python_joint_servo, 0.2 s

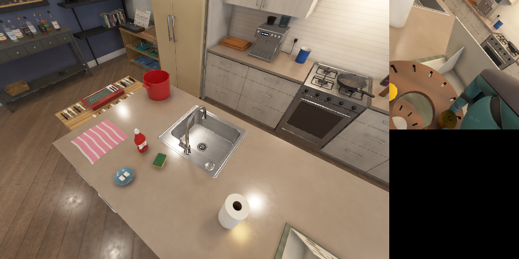R joints -24 112 46 -10 -76 14, 604 228 1174, 0 -1 -100, 99 15 0, 8, tips 13 27 122, 15 66 123, 7 35 81, -9 30 75, -18 32 65. Torso joints 680. Base. Camera 673 801 1932, 61 22 -76, 36 -93 2
arm.servo_j([-0.415, 1.949, 0.046, -0.167, -1.327, 0.253])
arm.gripper.move(0.008)
arm.move_thumb(0.013, 0.027, 0.122)
arm.move_index(0.015, 0.066, 0.123)
arm.move_middle(0.007, 0.035, 0.081)
arm.move_ring(-0.009, 0.030, 0.075)
arm.move_little(-0.018, 0.032, 0.065)
torso.move(0.680)
base.move(0.000, 0.000, 0.000)

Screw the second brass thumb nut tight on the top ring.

arm.servo_j([-0.416, 1.949, 0.046, -0.167, -1.328, 0.254])
arm.gripper.move(0.012)
arm.move_thumb(0.010, 0.024, 0.122)
arm.move_index(0.019, 0.069, 0.124)
arm.move_ring(-0.009, 0.030, 0.074)
arm.move_little(-0.018, 0.032, 0.064)
